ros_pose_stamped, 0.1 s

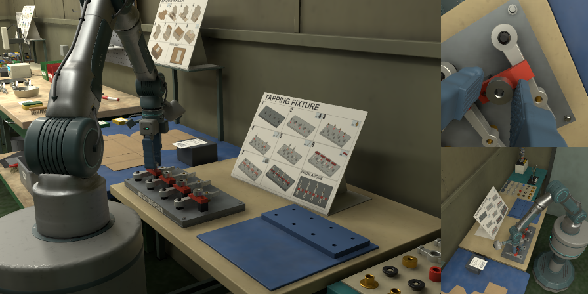R 446 339 69, -1 -1 -100, 79 62 -1, 35. Base. Camera -344 -984 560, 60 75 -28, 78 -63 -3
pose: {position: {x: 0.4464, y: 0.3391, z: 0.0693}, orientation: {x: -0.438, y: -0.899, z: 0.004, w: 0.002}}
gripper: {position: 0.0350}
base: {forward: 0.0000, left: 0.0000, turn_left: 0.000}

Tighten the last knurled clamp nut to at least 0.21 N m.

pose: {position: {x: 0.4399, y: 0.3440, z: 0.0686}, orientation: {x: -0.182, y: -0.983, z: 0.003, w: 0.004}}
base: {forward: -0.0002, left: 0.0000, turn_left: 0.000}
